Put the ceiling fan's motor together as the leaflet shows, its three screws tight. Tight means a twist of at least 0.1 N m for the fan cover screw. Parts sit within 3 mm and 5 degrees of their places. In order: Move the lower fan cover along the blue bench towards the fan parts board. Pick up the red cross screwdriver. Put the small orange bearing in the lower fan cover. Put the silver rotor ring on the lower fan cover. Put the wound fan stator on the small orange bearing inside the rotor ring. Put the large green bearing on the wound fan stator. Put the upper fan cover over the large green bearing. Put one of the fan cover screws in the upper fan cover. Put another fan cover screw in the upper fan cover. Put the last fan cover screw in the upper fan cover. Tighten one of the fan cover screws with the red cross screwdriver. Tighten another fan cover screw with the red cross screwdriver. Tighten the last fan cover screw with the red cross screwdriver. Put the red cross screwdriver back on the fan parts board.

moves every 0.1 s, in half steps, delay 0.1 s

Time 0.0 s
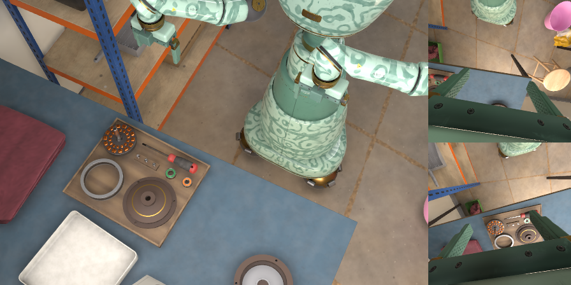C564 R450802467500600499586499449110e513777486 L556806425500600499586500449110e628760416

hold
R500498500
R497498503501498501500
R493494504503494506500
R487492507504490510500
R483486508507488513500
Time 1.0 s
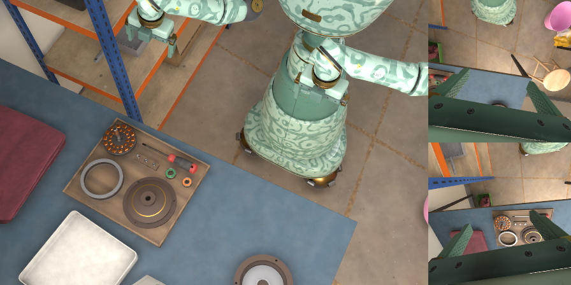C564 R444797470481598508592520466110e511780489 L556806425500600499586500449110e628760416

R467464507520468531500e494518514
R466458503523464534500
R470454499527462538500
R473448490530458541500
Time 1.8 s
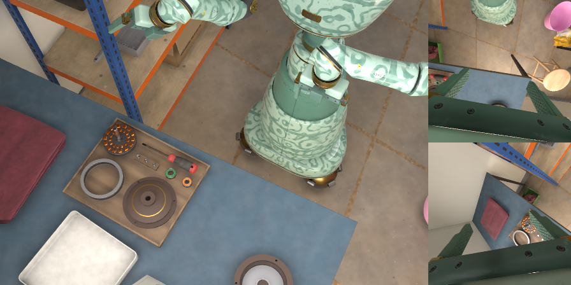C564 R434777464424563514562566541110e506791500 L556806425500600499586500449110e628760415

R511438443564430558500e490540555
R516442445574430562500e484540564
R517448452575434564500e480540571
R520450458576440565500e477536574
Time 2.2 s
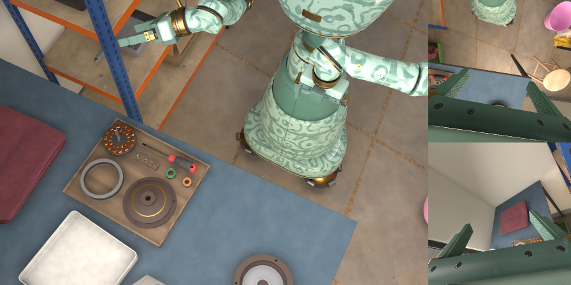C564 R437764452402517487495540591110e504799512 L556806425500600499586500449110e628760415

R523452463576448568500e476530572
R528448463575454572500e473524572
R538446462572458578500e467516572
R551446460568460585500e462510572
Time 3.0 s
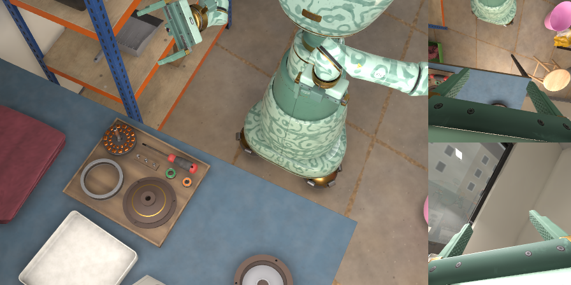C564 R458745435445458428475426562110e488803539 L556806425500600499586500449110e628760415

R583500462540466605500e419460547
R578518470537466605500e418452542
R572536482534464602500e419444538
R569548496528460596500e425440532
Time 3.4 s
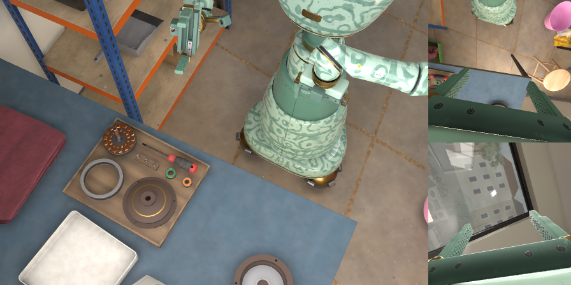C564 R475749428498459409526412539110e472794547 L556806425500600499586500449110e628760416

R571554509525456591500e434440524
R574554520520452582500e442442513
R578560527520448576500
R583560535518442566500
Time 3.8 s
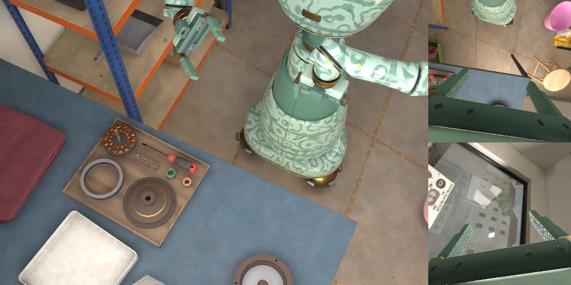C564 R493763433552491415562436545110e460783550 L556806425500600499586500449110e628760415

R585562542520440559500
R582562548523440557500e473460467
R574562551523444557500e479462459
R559564551523446557500e482464453
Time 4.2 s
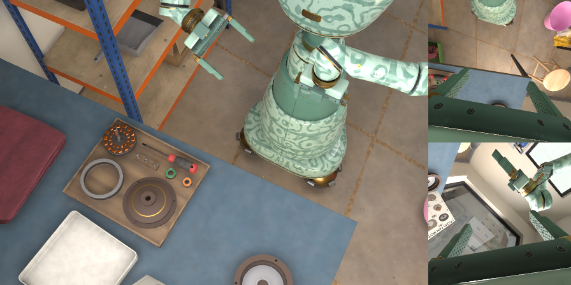C564 R508775442576524440563451560110e455774544 L556806425500600499586499449110e628760416

R541564552524450555500e484462450
R521560550524456558500e487462450
R500556545523462559500e489460452
R480550540521468558500e490462456
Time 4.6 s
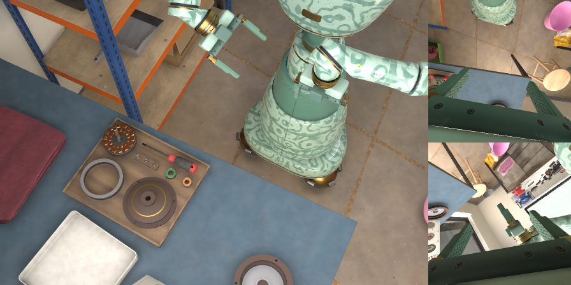C564 R514789452573562472558465573110e452767535 L556806425500600499586500449110e628760416

R465542533517472557500e492462460
R456532527516476555500e493462462
R449522520513482552500e494462466
R446514514510484550500e496464470
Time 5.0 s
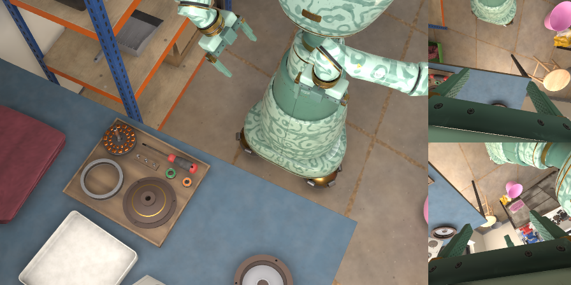C564 R505797458546588491556479580110e451760528 L556806425500600499586500449110e628760415

R445506510507486547500e497466475
R448502507506490542500e497470477
R452496503506492537500e499474482
R456494501503492531500
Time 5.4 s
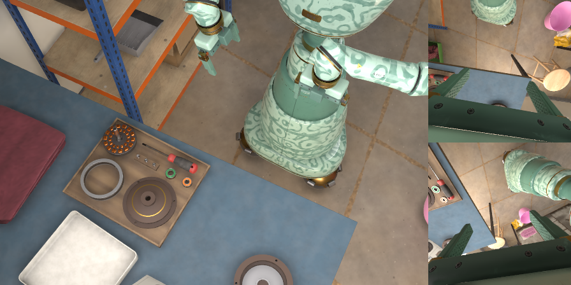C564 R493798460516599499553492584110e450754524 L556806425500600499586500449110e628760415

R463492500503494525500
R472494500501496521500
R480494500501498516500
R489496500
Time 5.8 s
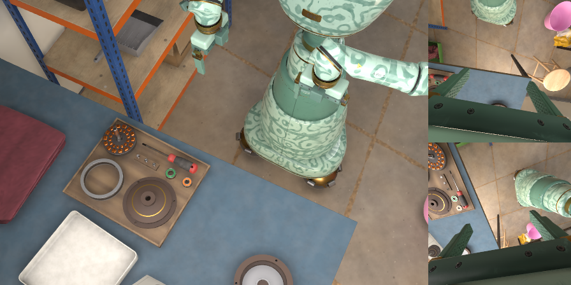C564 R488797460503600500552498586110e450750522 L556806425500600499586500449110e628760416

R494498500501500504500
hold
hold
hold
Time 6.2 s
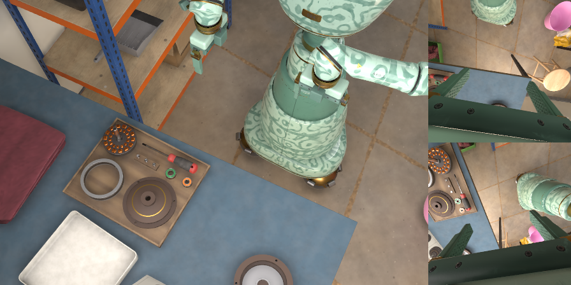C564 R487797460501600501552499586110e450750521 L556806425500600499586500449110e628760416

hold
R501498501
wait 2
R501500501
R501504501e499504501 L500504500e500494494
R501516501e496504501 L499516501e500488489
R500528500e493510499 L500528500e500494486
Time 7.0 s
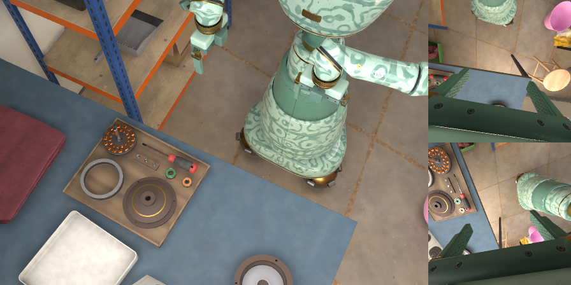C564 R487798460501600500552499586110e450750521 L556808425500600499586500449110e628759415

R500540500e493520499 L500538500e500506486
R500550500e493530499 L501550501e500516489
R500552500e494532500 L500552500e499522490
R500546500e494532500 L500546500e500526492
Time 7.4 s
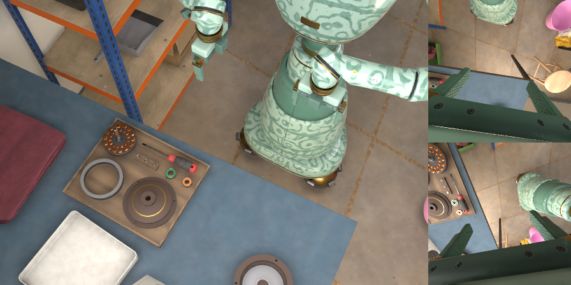C564 R487809460501600501552499586110e448756521 L556818425500600499586499449110e628762412

R499538501e493530499 L500538500e500526492
R501538501e493532499 L501538501e499526490
R501542501e494536497 L501542501e497530492
R500542500e494536497 L500542500e497530492
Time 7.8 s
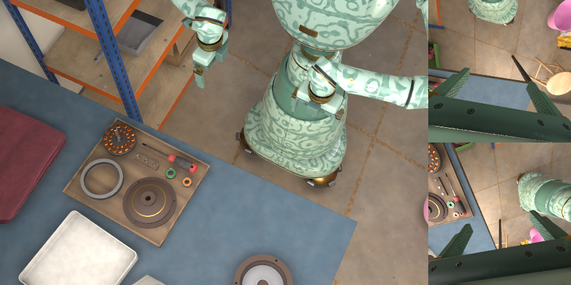C564 R487818460501600500552499586110e447763520 L556828425500600499586500449110e628768410

R500542500e494536497 L500542500e497530492
R500538500e494534497 L501538501e497528492
R500536500e494532497 L501538501e497528492
R501536501e493532496 L500536500e497528492
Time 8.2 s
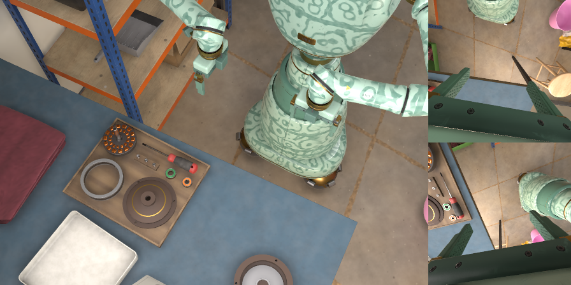C564 R487826460501600500552499586110e446770519 L556835425500600499586499449110e627774409

R501538501e493532496 L500538500e496528490
R500540500e493532496 L501540501e496528490
R500538500e493532496 L501538501e496526490
R501532501e492528497 L501532501e494522489
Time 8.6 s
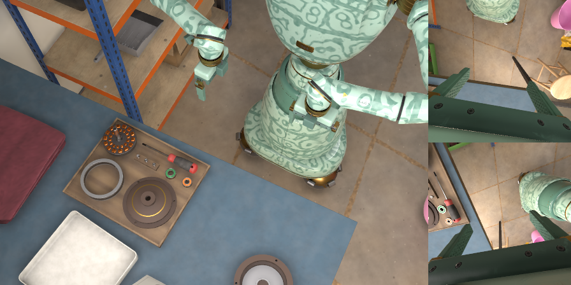C564 R487835460501600500551499586110e445777518 L556845425500600499586499449110e626780406

R500524503e492522497 L501524501e494514489
R500512503e494508497 Le496502493
Re497498500
hold
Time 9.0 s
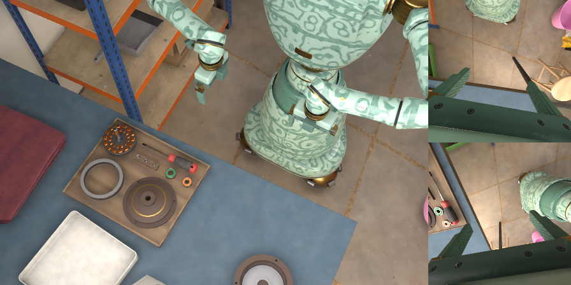C564 R487837460501600500552499586110e443779518 L556846424500600499586500449110e626781405

hold
hold
hold
B501500500
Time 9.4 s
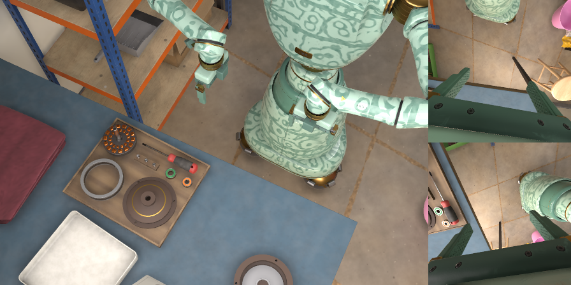C564 R487837460501600500552499586110e444779518 L556847425500600499586500449110e626781405

B503501501
B505501501
B507502502
B510502503
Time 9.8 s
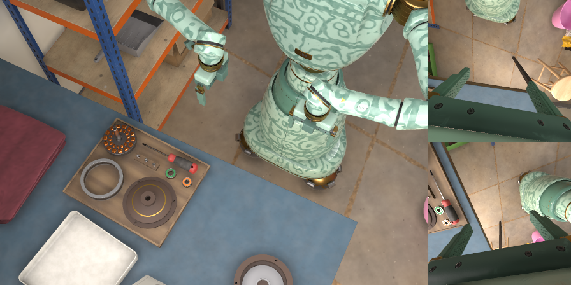C564 R487837458501600500551499586110e443779516 L556847423500600499586500449110e626781403

B513503503
B515503504
B517504505
B519504505
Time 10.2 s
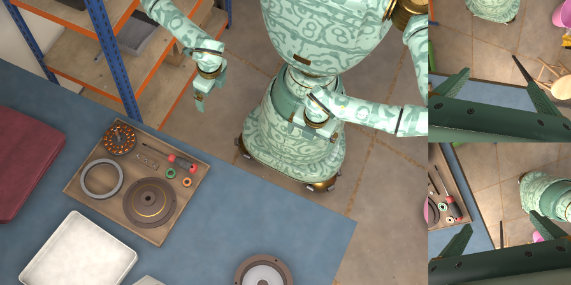C564 R485837451501600500550499586110e441779508 L555847417500600499587500450110e625781398

B521505505
B522505506
B524506507
B525506507
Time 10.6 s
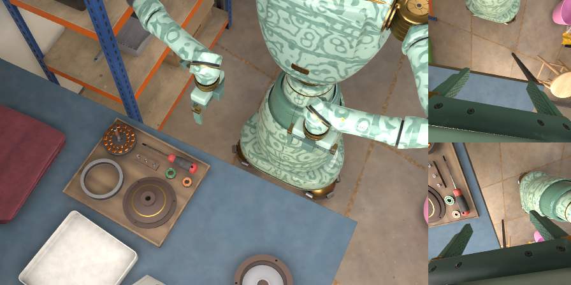C564 R484837439501600500548499587110e439779497 L554847406500600499588500452110e625781390

B527506507
B528506507
B528507507
B528507508
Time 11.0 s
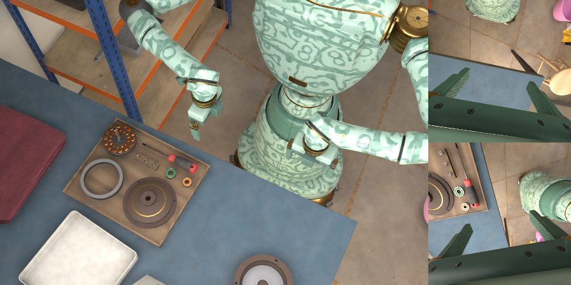C564 R482837427501600501547499588110e436779482 L553847395500600499589500454110e624781379

R503498500 B529507508
B530507508
B529507507
B528506507
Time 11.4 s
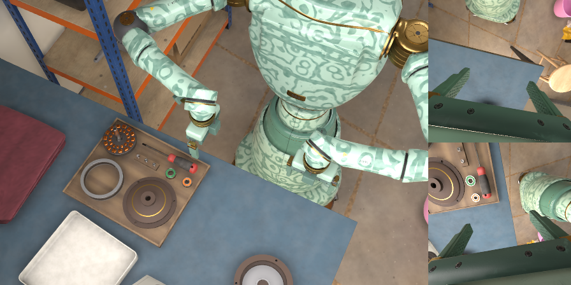C564 R481837411501600501545499589110e433779467 L553847381500600500590500456110e624781368

B528506508
B527506508
B527506507
L500500500 B525506506
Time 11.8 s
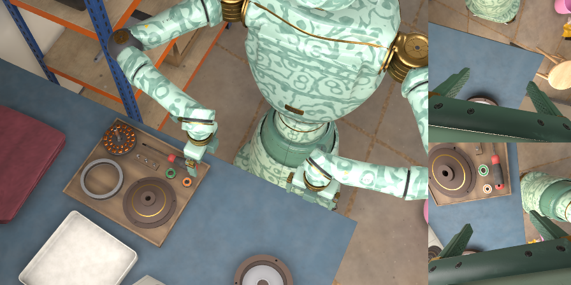C564 R480837400501600501543499590110e431779453 L552847371500600500591500458110e623781358

B524506506
B522505506
B520504505
B518504505
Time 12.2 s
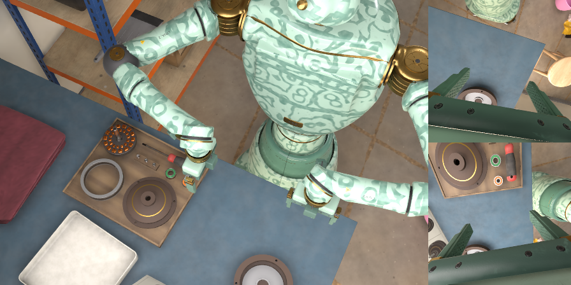C564 R479837389501600501541499591110e429779441 L552847361500600500591500459110e623781350

B516504505
B514503504
B512503503
B509502502
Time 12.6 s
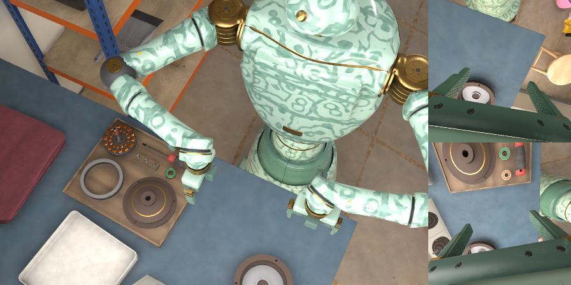C564 R479837382501600501540499592110e428779433 L552847355500600500592500460110e623781345

B507502502
hold
B502500500
hold
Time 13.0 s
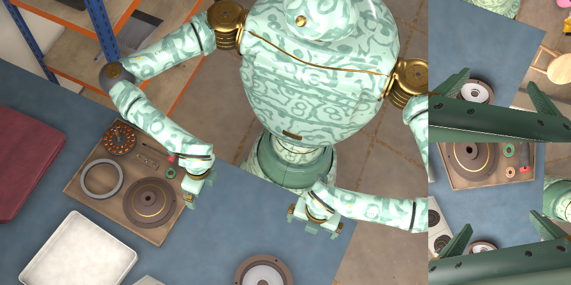C564 R479837380501600501540499592110e428779431 L552847353500600500592500460110e623781343

hold
hold
hold
R518490484500494500492 L517482499500500500489
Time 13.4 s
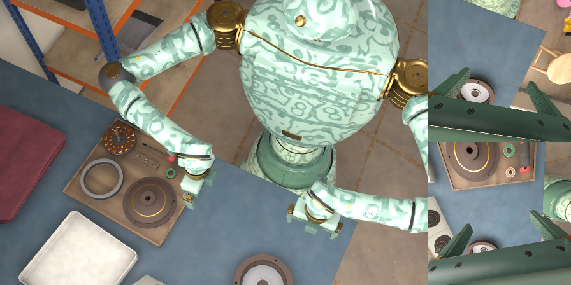C564 R479837380501600501540499592110e428779431 L552847353500600499592500460110e623781343

R536486468500488500480 L533466497500500500470
R553508451500484500500 L551468494
R561540445500480500488 L561482494
R563556441500480500500 L542492496
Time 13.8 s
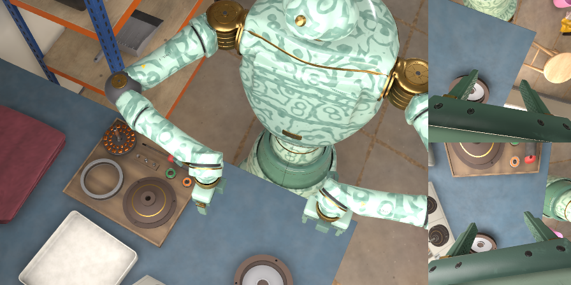C564 R488840371501600501530498595078e436781419 L561841352500600499592500460080e633777345

R564556438497480500488
R565556437497480500500
R568556438497478500488 L500500503
R571556438497478500500
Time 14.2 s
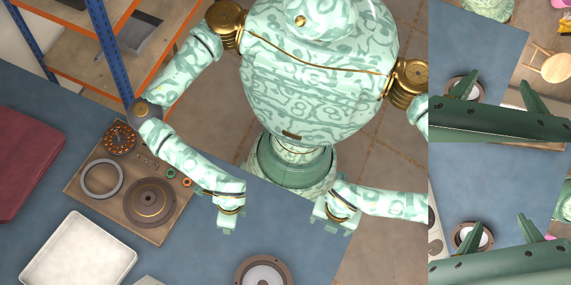C564 R502852358501600502515498599054e450790407 L563841352500600500592500460080e635777346

R569554439497480500488
R564554438497480500500
R559558442497480500494
R547560453497484500500
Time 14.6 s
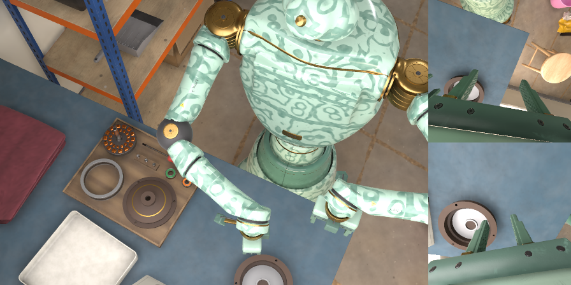C564 R515863345501600502500498600036e469799398 L563841352500600499592499460080e635777346

R536554468497488500500
R519534483
R506512495
hold
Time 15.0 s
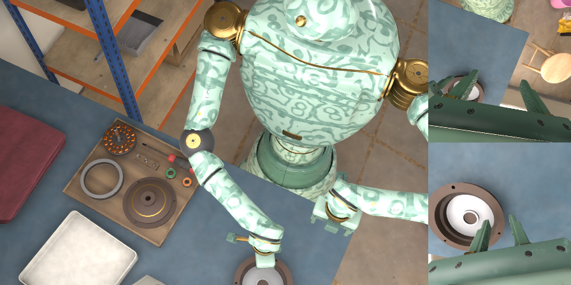C564 R520871340501600501495499600036e478803397 L563841352500600500592500460080e635777346

hold
hold
hold
R498528501
R497552502
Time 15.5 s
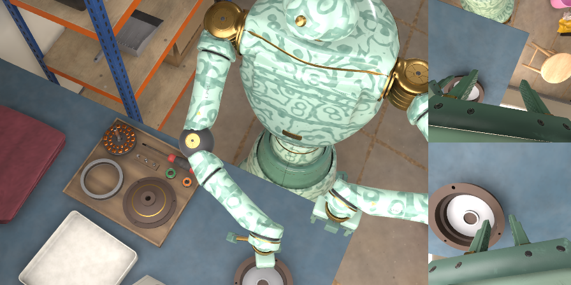C564 R520871340501600501495499600036e478804397 L563841352500600500592500460080e635777346

R497542502
R498516501
R498504501
hold
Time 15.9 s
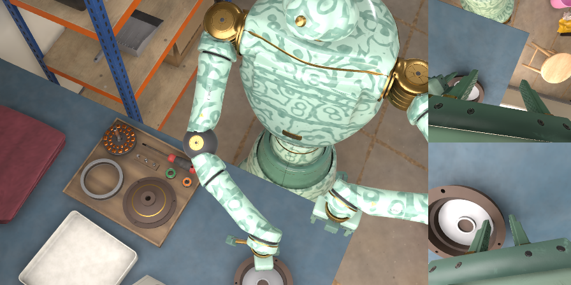C564 R519879341501600501495499600036e480807398 L563841352500600500592500460080e635777346

hold
R500498500500500500464
hold
hold
